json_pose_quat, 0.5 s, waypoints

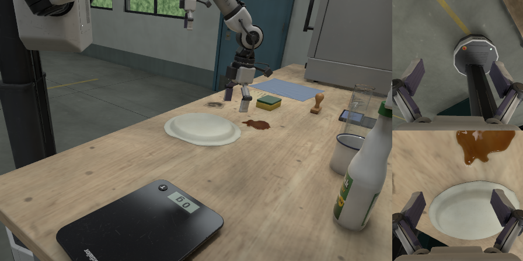R 640 -355 53, -7 -1 -100, 19 -98 -1, 96. L 564 248 229, 0 0 -100, 0 -100 0, 96. Camera 347 -1163 346, 19 89 -42, 98 -17 8
{"right": {"position": [0.640, -0.355, 0.053], "rotation": [0.000, 0.995, 0.096, -0.033], "gripper": 0.096}, "left": {"position": [0.564, 0.248, 0.229], "rotation": [0.000, 1.000, 0.000, -0.001], "gripper": 0.096}}

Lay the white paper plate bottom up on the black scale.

{"right": {"position": [0.629, -0.387, 0.039], "rotation": [0.005, 0.992, 0.123, -0.041]}, "left": {"position": [0.564, 0.247, 0.229]}}
